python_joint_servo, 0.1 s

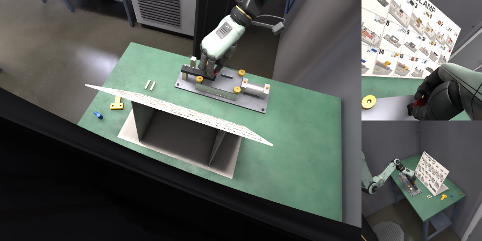R joints -30 -4 100 -36 -83 71, 495 107 921, 2 -1 -100, 76 -65 2, 12, tips 20 41 149, 31 72 150, 8 72 150, -14 51 68. Torso joints 844. Base. Camera 914 135 1405, -37 -14 -92, -33 94 -1
arm.servo_j([-0.522, -0.074, 1.750, -0.630, -1.442, 1.233])
arm.gripper.move(0.012)
arm.move_thumb(0.020, 0.041, 0.149)
arm.move_index(0.031, 0.072, 0.150)
arm.move_middle(0.008, 0.072, 0.150)
arm.move_ring(-0.014, 0.051, 0.068)
torso.move(0.844)
base.move(0.000, 0.000, 0.000)

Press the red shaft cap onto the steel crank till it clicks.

arm.servo_j([-0.522, -0.076, 1.750, -0.630, -1.441, 1.234])
arm.gripper.move(0.001)
arm.move_thumb(0.022, 0.058, 0.143)
arm.move_index(0.029, 0.063, 0.147)
arm.move_middle(0.007, 0.064, 0.147)
